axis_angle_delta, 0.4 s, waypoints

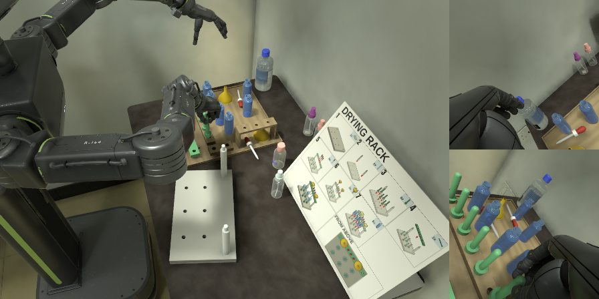R 519 35 109, 0 0 -100, 87 50 0, 3, tips 12 31 104, 20 49 106, 5 45 104, -8 36 47, -19 35 43. L 581 245 264, 10 -9 -99, -99 1 -10, 81, tips 13 10 103, 18 -89 104, 3 -90 105, -11 -90 102, -24 -88 86. Base. Camera 383 -762 875, 15 65 -75, 97 -24 -1

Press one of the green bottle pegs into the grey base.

right position: -3.9 -6.1 1.1; rotation: 0.69 -0.21 0.69 1.6; gripper: 0.0; thumb: 0.4 1.1 -0.3; index: -0.2 -1.0 -0.4; middle: 0.0 -0.2 -0.1; ring: 0.0 0.0 0.0; little: 0.0 0.0 0.0
left position: 0.0 0.0 0.0; rotation: 0.93 -0.35 0.10 0.1
base: 0.0 0.0 0.0
